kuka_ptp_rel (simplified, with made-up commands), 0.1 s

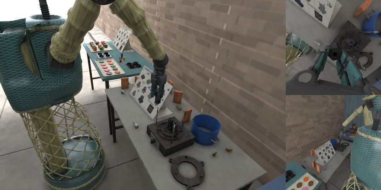R joints 163 43 -11 124 -58 -42 2, 540 -479 310, 0 1 -100, 34 -94 -1, 31. Torso joints 705. Base. Camera 14 -1231 892, 41 73 -54, 88 -47 3

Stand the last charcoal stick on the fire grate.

PTP_REL {A1 -0.41, A2 0.63, A3 -1.86, A4 -1.81, A5 0.60, A6 0.84, A7 1.61}
GRIP(19.4)
